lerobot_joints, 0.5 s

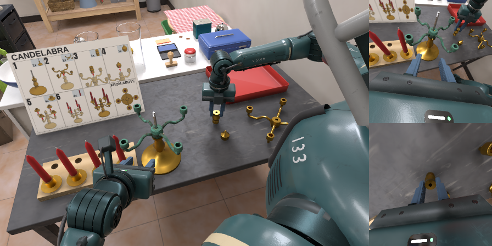R joints 78 48 -91 99 -99 82 -79, 467 -226 55, 0 0 -100, -76 -65 0, 26. L joints 22 71 -28 138 71 -45 4, 397 151 186, 50 -65 -57, -79 -61 0, 44. Torso joints 380. Base. Camera 91 284 635, 52 -48 -71, -70 -72 -3
{"right_j1.pos": 78.4, "right_j2.pos": 47.9, "right_j3.pos": -91.3, "right_j4.pos": 98.7, "right_j5.pos": -99.2, "right_j6.pos": 81.6, "right_j7.pos": -78.9, "right_grip.pos": 24, "left_j1.pos": 22.0, "left_j2.pos": 70.7, "left_j3.pos": -28.1, "left_j4.pos": 138.4, "left_j5.pos": 71.0, "left_j6.pos": -45.2, "left_j7.pos": 4.4, "left_grip.pos": 40, "t1.pos": 380.3, "forward.pos": 0.0, "left.pos": 0.0, "turn_left.pos": 0.0}

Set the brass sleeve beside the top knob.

{"right_j1.pos": 77.8, "right_j2.pos": 47.6, "right_j3.pos": -91.5, "right_j4.pos": 98.2, "right_j5.pos": -99.7, "right_j6.pos": 80.8, "right_j7.pos": -79.0, "right_grip.pos": 0, "left_j1.pos": 22.0, "left_j2.pos": 70.8, "left_j3.pos": -28.1, "left_j4.pos": 138.4, "left_j5.pos": 71.0, "left_j6.pos": -45.2, "left_j7.pos": 4.4, "left_grip.pos": 40, "t1.pos": 380.4, "forward.pos": 0.0, "left.pos": 0.0, "turn_left.pos": 0.0}
